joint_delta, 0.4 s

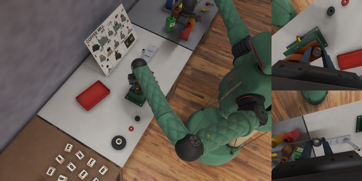R joints 116 67 -84 130 -62 106 -91, 509 -303 242, 0 0 -100, 38 93 0, 34. L joints 120 39 -111 105 112 -83 -6, 741 135 141, 0 0 -100, 92 39 0, 36. Torso joints 479. Camera 691 897 1384, 4 -51 -86, -99 -15 4

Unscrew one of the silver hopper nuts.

R502498501498502503500467 L486503520498492486267500 T498
